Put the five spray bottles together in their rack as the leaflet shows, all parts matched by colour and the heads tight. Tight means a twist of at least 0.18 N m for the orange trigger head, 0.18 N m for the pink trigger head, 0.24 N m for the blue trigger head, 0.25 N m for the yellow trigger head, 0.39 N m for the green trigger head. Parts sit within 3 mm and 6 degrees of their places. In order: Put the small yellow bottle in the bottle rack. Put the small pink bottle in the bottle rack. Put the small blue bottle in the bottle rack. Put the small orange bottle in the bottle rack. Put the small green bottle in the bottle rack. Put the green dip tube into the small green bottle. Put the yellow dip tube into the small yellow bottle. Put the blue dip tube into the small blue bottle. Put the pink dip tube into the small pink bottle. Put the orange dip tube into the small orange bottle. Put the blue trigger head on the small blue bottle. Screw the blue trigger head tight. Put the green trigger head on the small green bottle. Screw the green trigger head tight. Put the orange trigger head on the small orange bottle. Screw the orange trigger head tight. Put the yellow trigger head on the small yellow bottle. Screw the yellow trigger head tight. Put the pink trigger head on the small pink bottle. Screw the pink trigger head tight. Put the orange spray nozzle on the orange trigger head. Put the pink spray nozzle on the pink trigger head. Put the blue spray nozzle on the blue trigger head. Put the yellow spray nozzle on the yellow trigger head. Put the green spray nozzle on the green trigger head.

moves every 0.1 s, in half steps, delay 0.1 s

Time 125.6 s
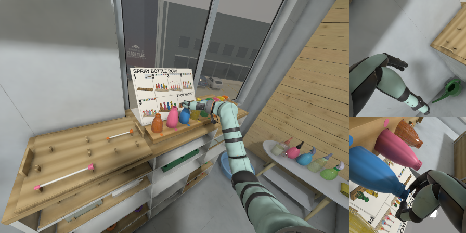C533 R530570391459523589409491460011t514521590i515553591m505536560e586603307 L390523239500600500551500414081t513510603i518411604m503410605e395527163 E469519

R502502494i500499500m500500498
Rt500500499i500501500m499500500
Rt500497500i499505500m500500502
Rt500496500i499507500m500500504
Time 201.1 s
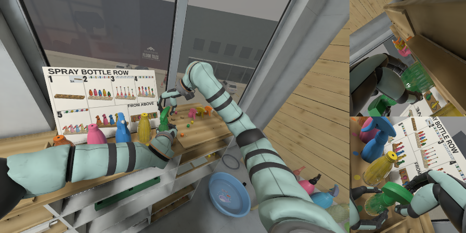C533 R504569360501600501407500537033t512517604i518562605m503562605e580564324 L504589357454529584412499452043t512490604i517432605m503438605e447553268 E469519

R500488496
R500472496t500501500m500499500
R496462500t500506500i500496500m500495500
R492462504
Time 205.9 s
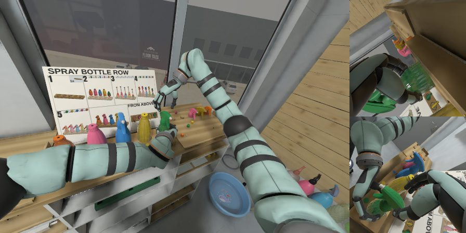C533 R503562357500600500413500452046t513510604i518568605m503569606e566556327 L504589357454529584412499452043t511491604i517433605m503438605e447553268 E469519

R502504492500514500500 Lt504471494i500517497m501509497
R503512488500526500500e518532495 Lt505462489i500524494m501512496
R503520488500540500500 Lt506457485i500528492m500514495
R502526490500552500500t500504500i500497500m500497499 Lt506453481i499531490m500516494
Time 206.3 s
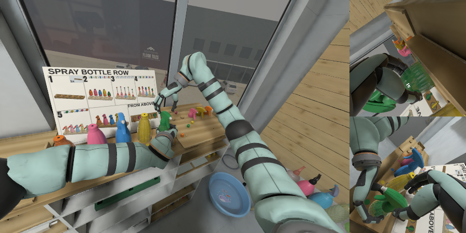C533 R504566355500600500405500470046t513510604i518568605m503569606e571562326 L504590357454529584412499452042t512490604i518433605m504438605e447553268 E469519

R500522494500550500500t500506500i500495500m500494499 Lt507450477i499534488m500518493
R498512496500544502500i500495500 Lm501518493
R498502498500538502500t500504500i500495500m500495500
R498498498500534500500t500504500m500499500
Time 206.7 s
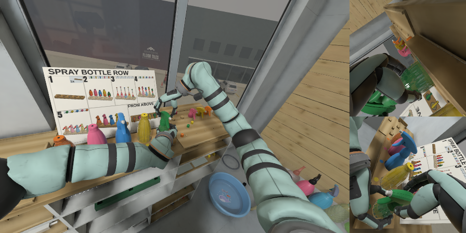C533 R504569355500600500400500502036t513515604i518563605m503564605e577566325 L504590357454529584412499452041t511489604i513433605m502439605e447553268 E469519

R500498498500534500500t502520495i500488497m500494498
R498496496500532500500t504535487i499478493m500489496
R498496496500524500500t502525491i499485495m500490497
R498496498500518500500t500514496i500491498m500490499
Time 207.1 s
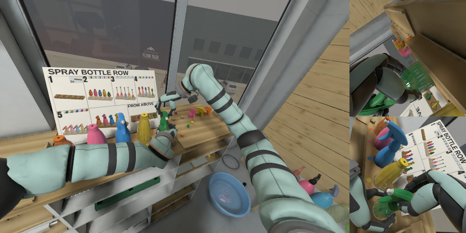C533 R503570355500600500403500526018t514527602i517553603m503562604e581565324 L504589357454529584412499452040t512488604i512433605m503438605e447553268 E469519

R498494498500510500500t500506499i500496500m501493500
Rt500501500i500500501m501495499
Rt500501500i500501500m500496499
Rt500501500i500502500m500497499
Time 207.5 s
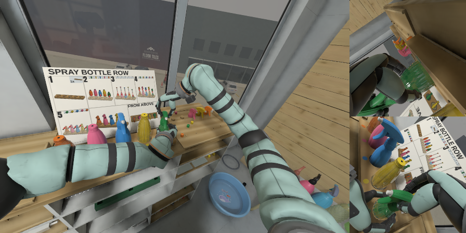C533 R503569355500600500405500532021t513524604i517553604m504561605e582564324 L504589357454529584412499452040t511488604i513433605m503438605e447553268 E469519

R500498498500502500500i500500501m500495499
R500498498500514500500t500501500i500500501e494506502
R498496498500524500500i500501500
R498496498500528500500t500501500i500501500m500496500
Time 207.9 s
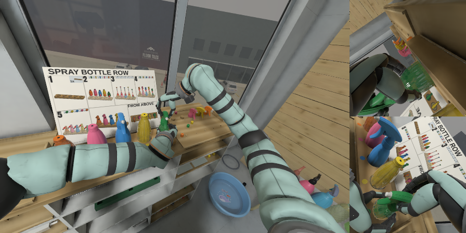C533 R503569355500600500409500541023t512521604i517554605m504560605e582564323 L504589357454529584412499452040t511488604i513433605m503438605e447553268 E469519

R498498498502530500500 Lt506452477i504535488
R498496498502530500500t502502500i500501500
R498498498500530500500m499497499
R498498498500530500500
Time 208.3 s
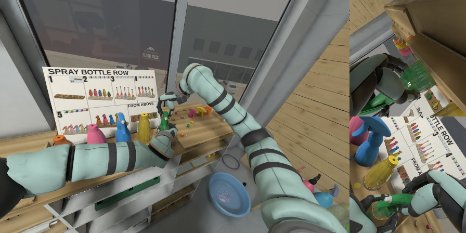C533 R503569355500600500420500560026t510519605i518556605m504560606e583562323 L504589357454528584412500452038t509486604i520433605m504440605e447553268 E469519

R496496498500530500500
R496498498500530500500 Lt509454478i496534488
R496498500500530500500
R498498500500530500500t505504500
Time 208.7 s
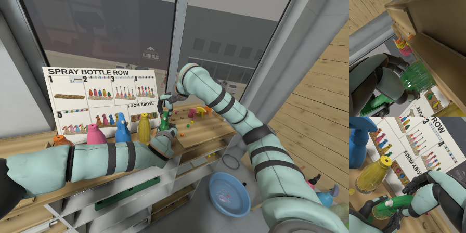C533 R502569355500600500436500577027t508518605i518556605m504560606e583558324 L504588358454528584412501452036t510486604i527434605m504441604e447553268 E469519

R498496500502530500500 Lt508453478i490532490m500514495
R498498500502530498500
R496498500500532500500
R498496500500532500500 Li497533488m502516494
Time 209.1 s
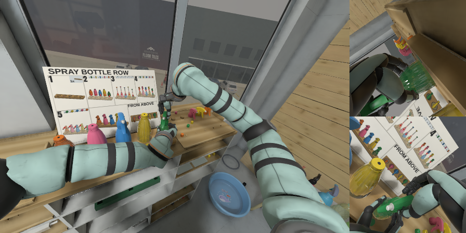C533 R502569355500600500454500589028t504517604i518556605m505560606e581554324 L504589357454528584412501452036t506485604i518433605m502440604e447553268 E469519

R500496500500532500500
R500496498500532500500
R500498498500532500500
R500498500502532498500 Lt509455478i504532488
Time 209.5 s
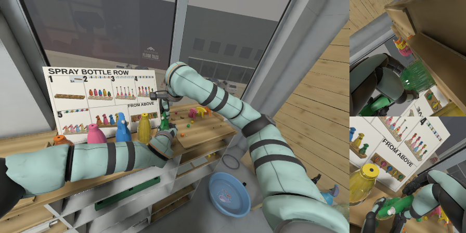C533 R502569355499600500476500597029t502516604i518556605m505560606e578550325 L504589357455528585412500453034t507485604i513435604m503440604e447552268 E469519

R500496500502532498500
R498496500500532500500
R498498500500530500500e472492507 Lt510456478i497532489m500514495
R498498500500520498500
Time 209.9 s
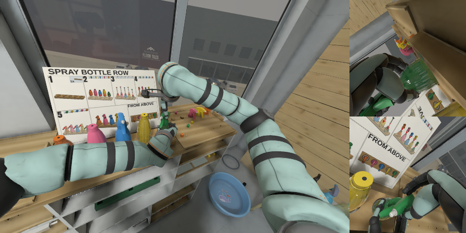C533 R501569356499600500494500600029t499516603i518556605m506561606e575547325 L504588358455528585412501453033t508484604i521435605m504442604e446553268 E469519

hold
Li489531489
hold
R500496498500502498500t513506501i500501500m498497499 Lt510459481i491530490m501511496
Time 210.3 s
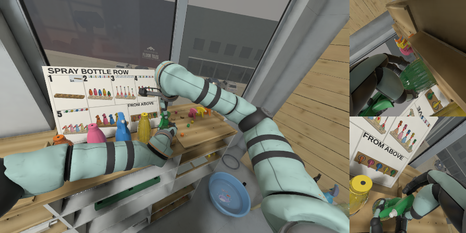C533 R502569356499600500499500600029t499516603i518556605m506560606e574546326 L504588357455528585412502453032t505483603i522433605m502442604e446553268 E469519

R502496498500492498500t513504501i500502501m498498500 Lt510466487i496527493m502510497
R502496498500478498500t513502501i500505500m498501499 Lt508476493i497519496m501506498
R502496496498462498500t512500501i500506500m498503499 Lt503491499i499507499m501502499
R502498496498448500500t511503501i500502500m499501500 Lt499500500i500499500m500500499
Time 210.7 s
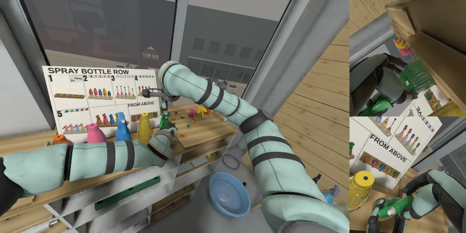C533 R502569355500600500486500599032t504515604i518559605m505560605e576548325 L504588357455529585412500453034t505483603i520433605m502442604e447552268 E469519

R502496496500442500500t510504500m499500500 Lt500500499m500499500
R502496496500442500500t506506499m499500500 Lt501500500i501498500m500499500
R500496496500442500500t502504500m499499500 Lt502500500i501498500m500499500
R500496496500442500500t500501500i500498500m500497500 Lt503504500i500495500m500495500
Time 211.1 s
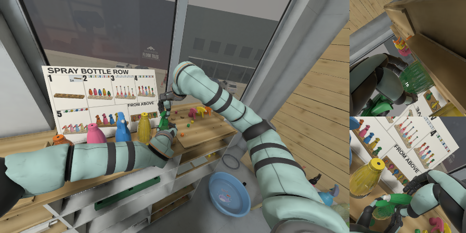C533 R502569355500600500444500583031t514517604i518560605m503561605e581555324 L504589357454529584412500452040t503487603i521431605m501439605e447552268 E469519

R500496498500442500500t499500500i500495500m500495500 Lt507510500i499490500m501488500
R500498498500444500500m500495500e490534500 Lt509516500i498486500m502481499
R500498498500450500500i500495500m500495500 Lt509513500i498491500m502487500
R500496500500460500500i500495500m500495500 Lt503504501i498498500m501495501
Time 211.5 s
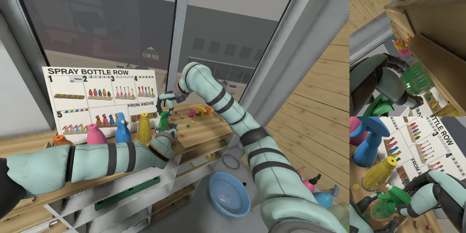C533 R502569356500600500412500548025t513517604i518555605m503556605e582563324 L504590357454529584412500452070t512501604i519417605m503422604e447553268 E469519

R498498498500476500500i500495500m500495500 Lt500498501i498503500
Ri500495500m500495500 Li499504500
R500498496500498500500i500495500m500495500 Li500504500
R500498498500498500500i500495500m500495500 Li500503500
